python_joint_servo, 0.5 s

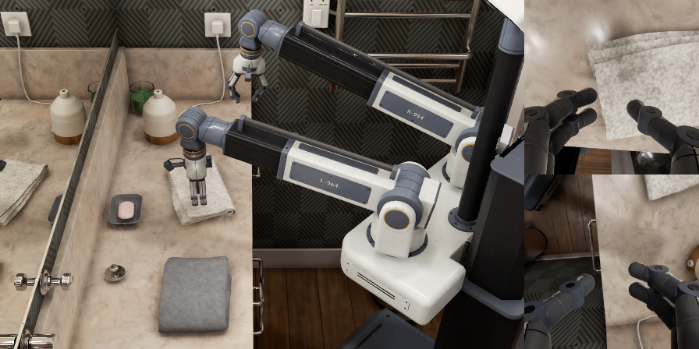R joints -19 105 260 0 -100 -26, 692 54 193, 8 3 -100, 70 71 8, 34, tips 0 -26 146, 12 25 147, -12 25 147. L joints 23 97 128 3 -97 117, 554 373 84, 1 -5 -100, 77 -64 4, 29, tips 0 24 146, 12 -22 146, -12 -22 146. Torso joints 615. Camera -540 1280 1308, 53 -56 -63, -72 -70 1
right.servo_j([-0.337, 1.828, 0.260, -0.001, -1.740, -0.448])
right.gripper.move(0.034)
right.move_thumb(0.000, -0.026, 0.146)
right.move_index(0.012, 0.025, 0.147)
right.move_middle(-0.012, 0.025, 0.147)
left.servo_j([0.405, 1.688, 0.128, 0.050, -1.695, 2.046])
left.gripper.move(0.029)
left.move_thumb(0.000, 0.024, 0.146)
left.move_index(0.012, -0.022, 0.146)
left.move_middle(-0.012, -0.022, 0.146)
torso.move(0.615)

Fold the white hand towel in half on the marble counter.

left.servo_j([0.393, 1.689, 0.128, -0.005, -1.692, 2.250])
left.gripper.move(0.030)
left.move_thumb(0.000, 0.025, 0.145)
left.move_index(0.012, -0.023, 0.146)
left.move_middle(-0.012, -0.023, 0.146)
